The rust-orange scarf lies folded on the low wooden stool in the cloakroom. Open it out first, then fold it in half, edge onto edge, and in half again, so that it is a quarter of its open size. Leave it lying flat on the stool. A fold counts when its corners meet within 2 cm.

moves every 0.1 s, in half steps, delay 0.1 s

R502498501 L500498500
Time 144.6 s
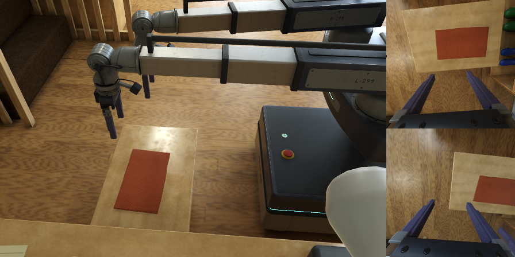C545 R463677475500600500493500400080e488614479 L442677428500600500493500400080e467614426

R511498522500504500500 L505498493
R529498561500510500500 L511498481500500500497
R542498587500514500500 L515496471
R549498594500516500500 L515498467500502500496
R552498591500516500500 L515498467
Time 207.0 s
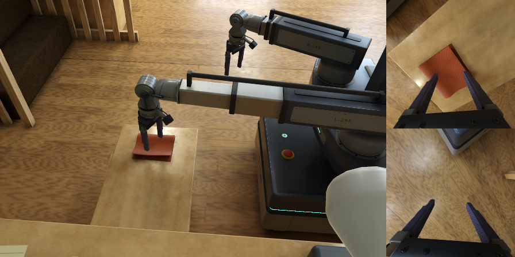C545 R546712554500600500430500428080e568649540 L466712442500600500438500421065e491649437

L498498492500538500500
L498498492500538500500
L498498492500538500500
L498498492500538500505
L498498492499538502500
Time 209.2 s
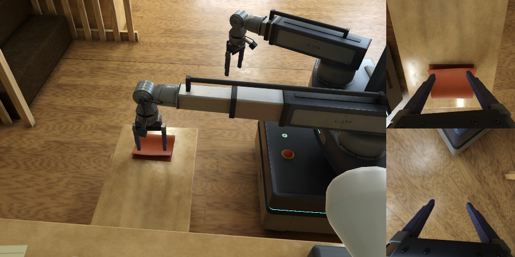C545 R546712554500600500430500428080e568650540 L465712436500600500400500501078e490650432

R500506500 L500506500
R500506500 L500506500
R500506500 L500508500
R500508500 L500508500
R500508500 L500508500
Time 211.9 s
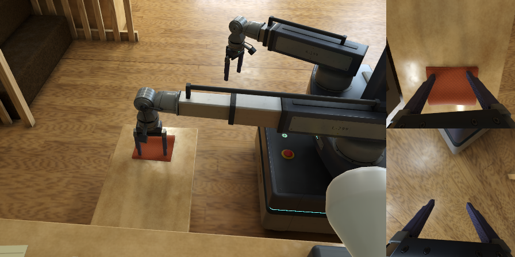C545 R546717554500600500430500428080e568654540 L465717436500600500400500501078e490654433

R500462500e500464500 L500462500e500464500
R500480500e500482500 L500480500e500482500
hold
hold
hold
hold
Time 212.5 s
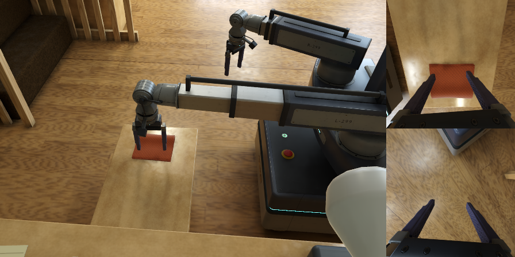C545 R546712554500600500430500428080e568649540 L465712436500600500400500501078e490649433

R501494498 L500494500
R501484498e500486500 L500484500e500486500
R500468500e500470500 L501468498e500470500
R500454500e500460500 L501454498e500460500
R500442500e500454500 L500442500e500454500
R500438500e500454500 L500438500e500454500
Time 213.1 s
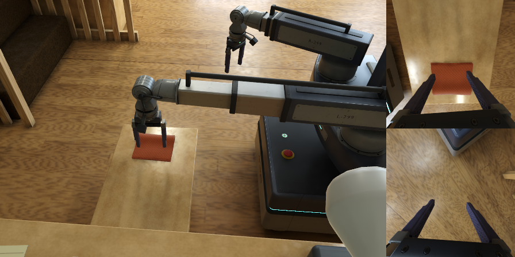C545 R546706554500600500430500428080e568644540 L465706436500600500400500501078e490644432

R500438500e500454500 L500440500e500454500
R500438500e500454500 L500438500e500454500
R500440500e500454500 L500440500e500454500
R500440500e500454500 L500440500e500454500
R500446500e500454500 L500446500e500454500
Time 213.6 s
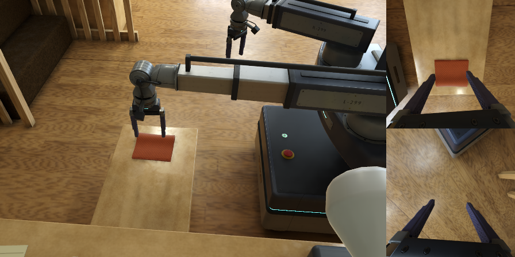C545 R546693554500600500430500428080e568629540 L465693436500600500400500501078e490629433

R500460500e500462500 L500460500e500462500
hold
hold
hold
hold
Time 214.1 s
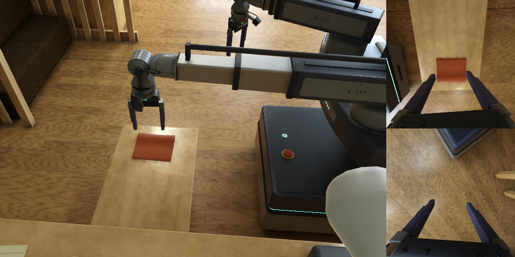C545 R546687554500600500430500428080e568624540 L465687436500600500400500501078e490624433

hold
hold
hold
hold
hold
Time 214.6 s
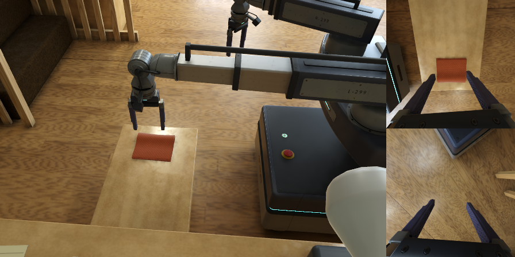C545 R546687554500600500430500428080e568624540 L465687436500600500400500501078e490624433

hold
hold
hold
hold
hold
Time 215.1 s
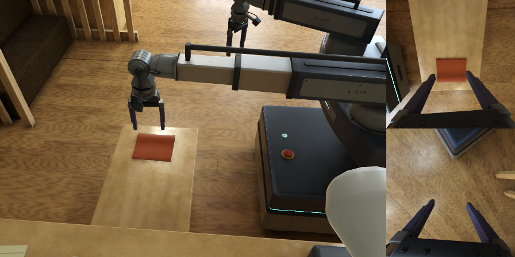C545 R546687554500600500430500428080e568624540 L465687436500600500400500501078e490624433

done
